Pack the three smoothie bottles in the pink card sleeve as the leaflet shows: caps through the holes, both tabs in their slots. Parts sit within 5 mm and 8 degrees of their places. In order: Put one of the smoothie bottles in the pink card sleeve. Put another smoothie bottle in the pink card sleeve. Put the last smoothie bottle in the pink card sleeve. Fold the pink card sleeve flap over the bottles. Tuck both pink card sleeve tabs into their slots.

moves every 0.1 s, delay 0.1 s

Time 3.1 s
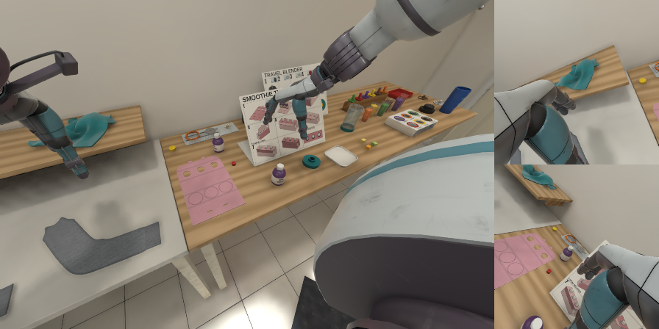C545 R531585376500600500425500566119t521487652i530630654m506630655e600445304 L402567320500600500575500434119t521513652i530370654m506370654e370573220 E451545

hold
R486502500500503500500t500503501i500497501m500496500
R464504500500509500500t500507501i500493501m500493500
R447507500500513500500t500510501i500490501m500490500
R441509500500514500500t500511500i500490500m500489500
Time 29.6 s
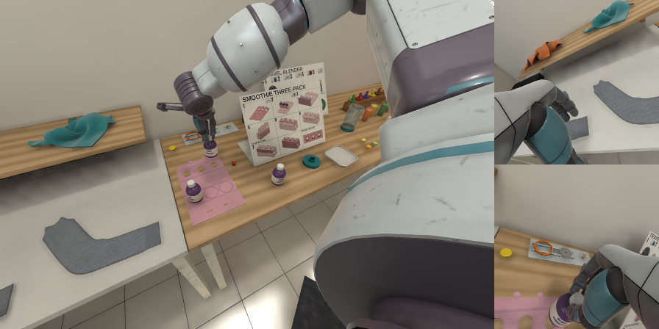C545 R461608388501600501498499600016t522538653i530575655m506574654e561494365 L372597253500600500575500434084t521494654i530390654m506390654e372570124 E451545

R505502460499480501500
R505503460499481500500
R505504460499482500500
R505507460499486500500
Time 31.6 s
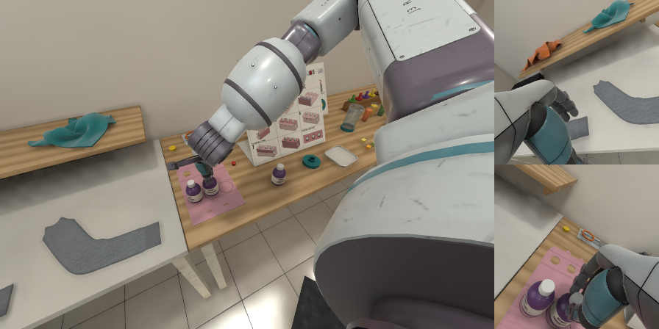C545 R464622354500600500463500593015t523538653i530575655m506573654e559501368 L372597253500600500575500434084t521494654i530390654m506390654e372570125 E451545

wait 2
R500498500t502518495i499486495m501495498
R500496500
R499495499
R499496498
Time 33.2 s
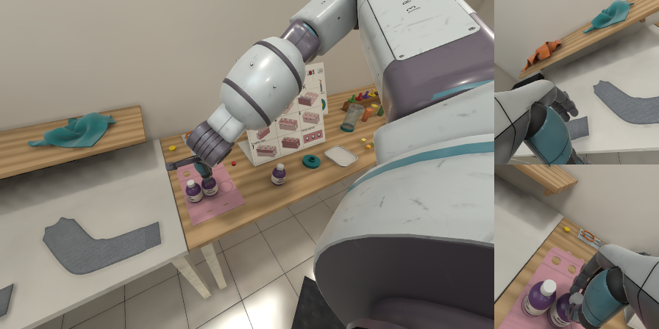C545 R463621353500600500463500593016t522538653i530575655m506573654e558500368 L372597253500600500575500434084t521494654i530390654m506390654e372570124 E451545

hold
hold
hold
R500501500t501514496i499490496m500496498
R500500500t500505499i500497499m500499499
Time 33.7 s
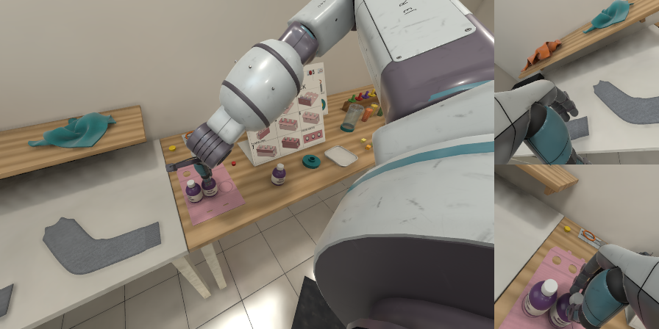C545 R463622353500600500463500593016t522538653i530575655m506573654e557501368 L372597253500600500575500434084t521494654i530390654m506390654e372570125 E451545

Rt500499500i500501500m500501500
hold
Rt500499500i500501500m500501500
hold
Rt501497500i500503500m500503500
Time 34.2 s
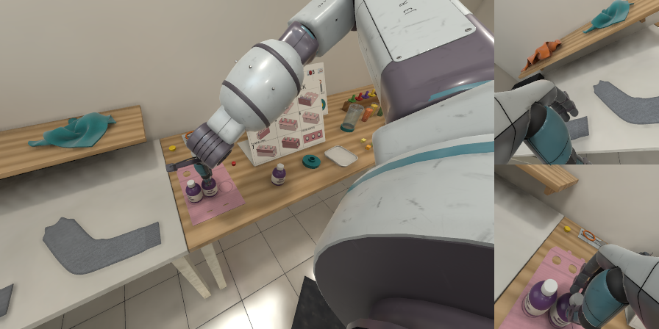C545 R463622353500600500463500593020t522536653i530577655m506575654e557500368 L372597253500600500575500434084t521494654i530390654m506390654e372570124 E451545

Rt500493500i500508500m500509500
Rt500491500i499512500m501514500
Rt500490499i500511499m500514500
Rt500490500i500510500m500511501
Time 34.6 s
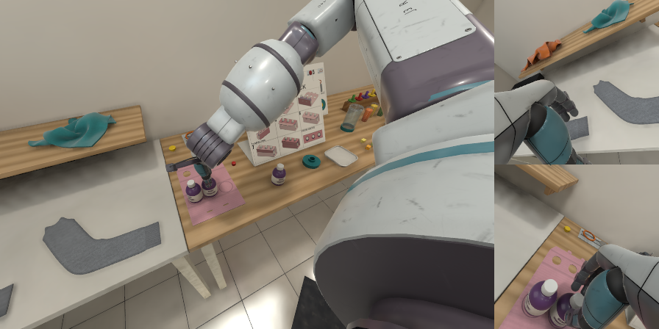C545 R463622353500600500463500593041t522527653i530588655m506589654e557500368 L372597253500600500575500434084t521494654i530390654m506390654e372570124 E451545

Rt500490500i500510500m500509501
Rt500489500i500511500m500509500
Rt500489500i500511500m500510500
Rt500489500i500511500m500511500
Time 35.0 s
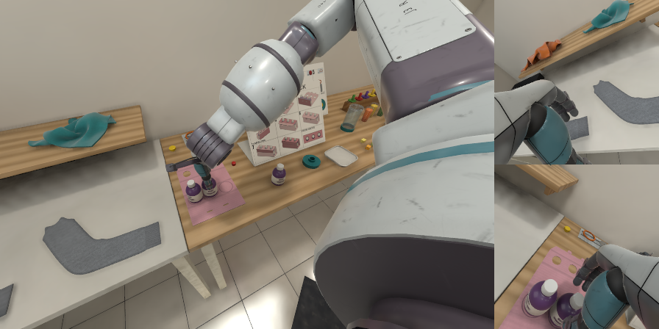C545 R463622353500600500463500593066t522514653i530601655m506600655e557500368 L372597253500600500575500434084t521494654i530390654m506390654e372570124 E451545

Rt500490500i500509500m500510500
Rt500495500
hold
hold
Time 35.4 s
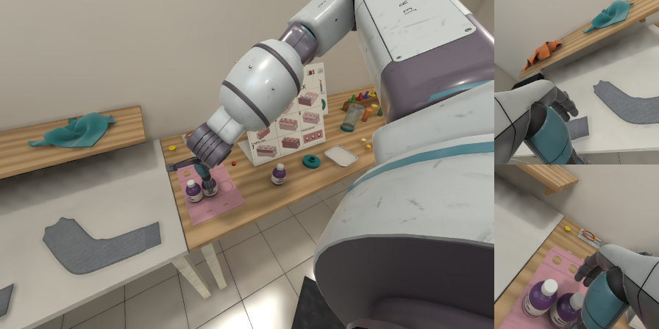C545 R463622353500600500463500593084t521506653i530610655m506610655e557500368 L372597253500600500575500434084t521494654i530390654m506390654e372570124 E451545

R500499500
R500497500
R500492499
R500485499
R500475498
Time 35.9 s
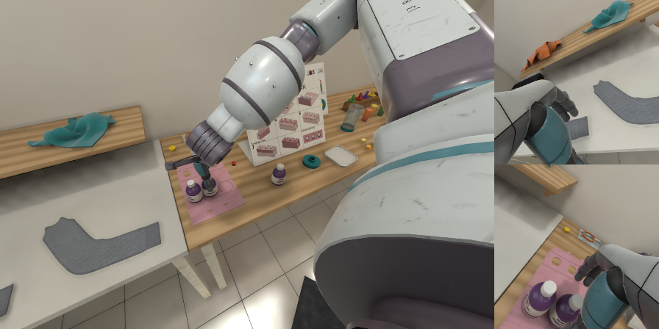C545 R463619353500600500463500593084t521506653i530610655m506610655e559499367 L372597253500600500575500434084t521494654i530390654m506390654e372570124 E451545

R501465495500499500500
R505459487500495500500
R508459482500491500500
R506473486
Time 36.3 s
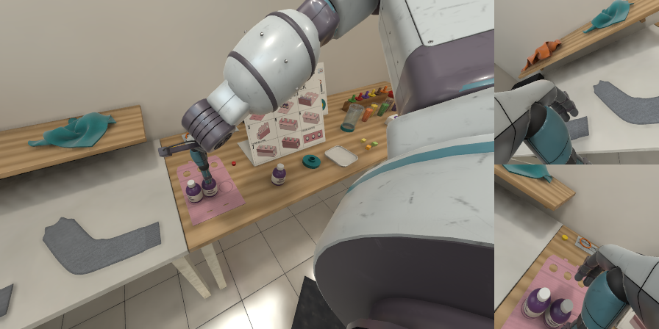C545 R464604349499600500458499591084t521506653i530610655m506610655e569492363 L372597253500600500575500434084t521494654i530390654m506390654e372570124 E451545

R503489494500497499500
hold
hold
R499501501
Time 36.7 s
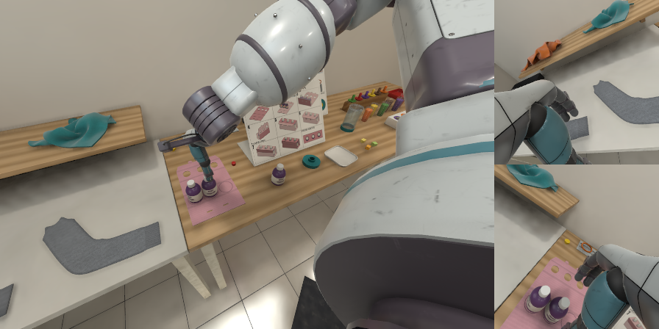C545 R465601347500600500455500589084t521506653i530610655m506610655e571491361 L372597253500600500575500434084t521494654i530390654m506390654e373570124 E451545

hold
hold
B499498500
B498495501
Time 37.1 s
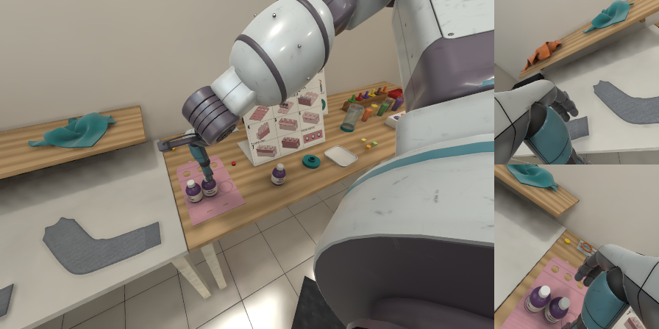C545 R465601347500600500455500589084t521506653i530610655m506610655e571491362 L372597253500600500575500434084t521494654i530390654m506390654e372570125 E451545

B496492501
B494489502
B491485502
B490481503
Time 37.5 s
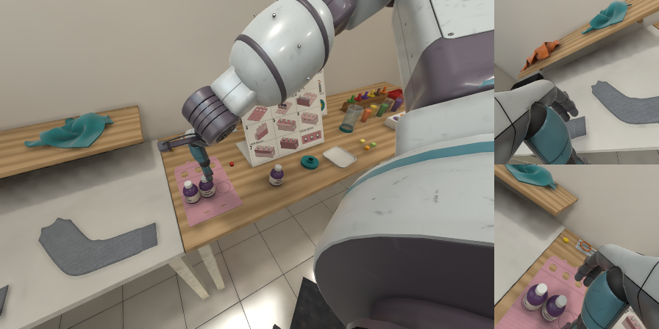C545 R465601347500600500455500589084t521506653i530610655m506610655e571491362 L372597253500600500575500434084t521494654i530390654m506390654e373570125 E451545

B488478504
B487475504
B485473505
B484470505
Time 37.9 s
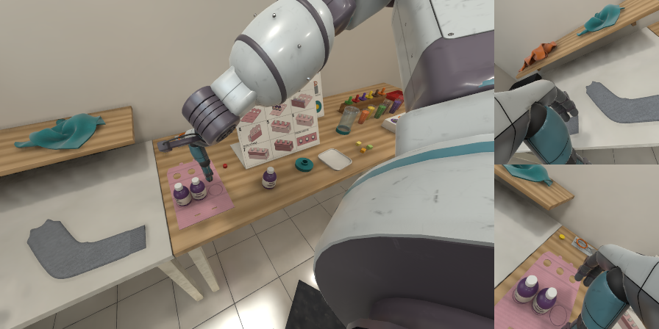C545 R465601347500600500455500589084t521506653i530610655m506610655e571491362 L372597253500600500575500434084t521494654i530390654m506390654e373570124 E451545

B483468505
B482465505
B480464506
B479462507
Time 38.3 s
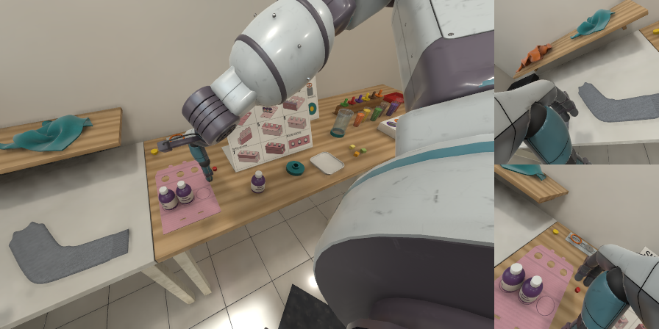C545 R465601347500600500455500589084t521506653i530610655m506610655e571491362 L372597253500600500575500434084t521494654i530390654m506390654e373570124 E451545

B479460506
B479459506
B478458507
B477458507
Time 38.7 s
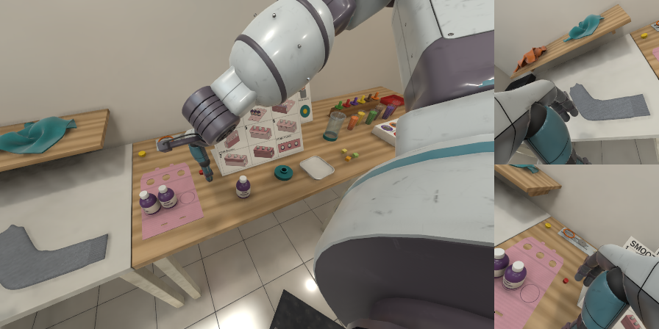C545 R465601347500600500455500589084t521506653i530610655m506610655e571491362 L372597253500600500575500434084t521494654i530390654m506390654e372570124 E451545

B477458507
B478458507
B478458507
B478458507
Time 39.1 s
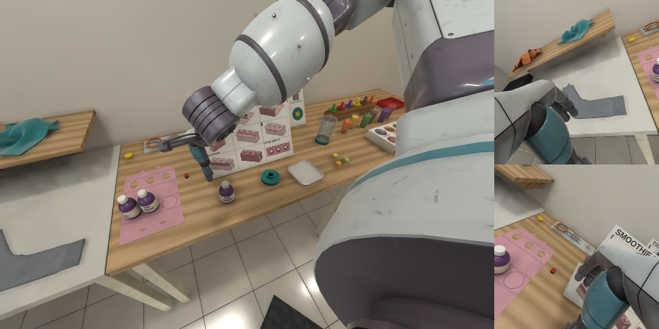C545 R465601347500600500455500589084t521506653i530610655m506610655e570491362 L372597253500600500575500434084t521494654i530390654m506390654e372570125 E451545

B478460506
B479461506
B480463506
B481464506
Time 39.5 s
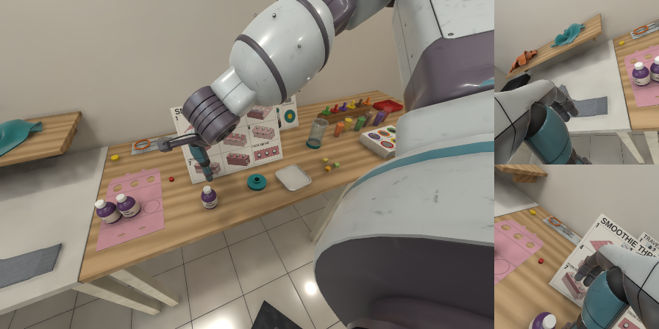C545 R465601347500600500455500589084t521506653i530610655m506610655e570491362 L372597253500600500575500434084t521494654i530390654m506390654e372570125 E451545

B482466506
B483468505
B485471505
B486474504
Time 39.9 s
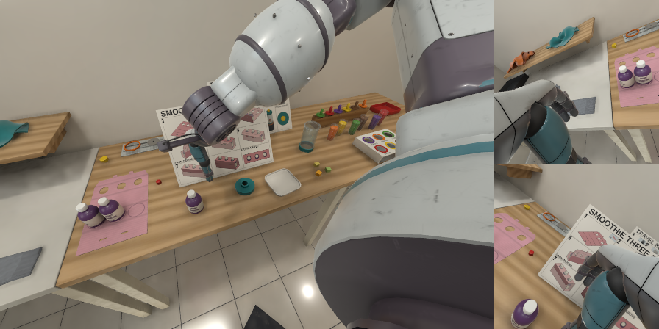C545 R465601347500600500455500589084t521506653i530610655m506610655e570491362 L372597253500600500575500434084t521494654i530390654m506390654e372570124 E451545

B488477504
B489480503
B491483503
B493486502
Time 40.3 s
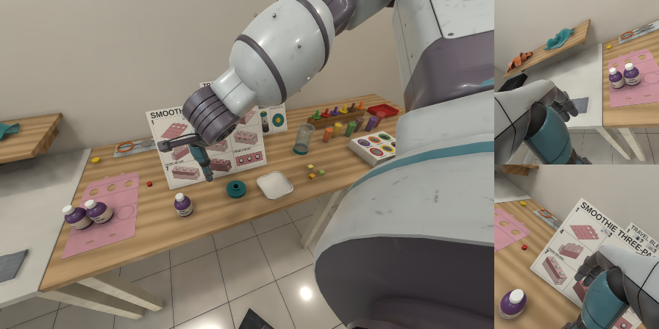C545 R465601347500600500455500589084t521506653i530610655m506610655e570491362 L372597253500600500575500434084t521494654i530390654m506390654e372570124 E451545

B495490501
B496494501
hold
hold
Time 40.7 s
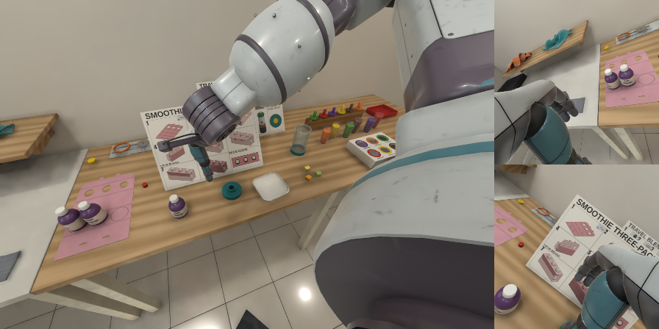C545 R465601347500600500455500589084t521506653i530610655m506610655e570491361 L372597253500600500575500434084t521494654i530390654m506390654e372570124 E451545

hold
hold
hold
hold
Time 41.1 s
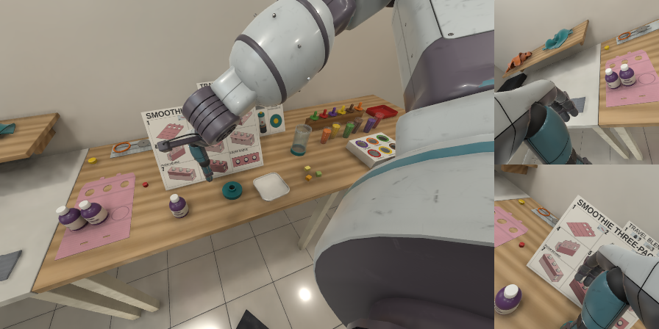C545 R465601347500600500455500589084t521506653i530610655m506610655e571491362 L372597253500600500575500434084t521494654i530390654m506390654e372570124 E451545

hold
hold
hold
E513499
E538496
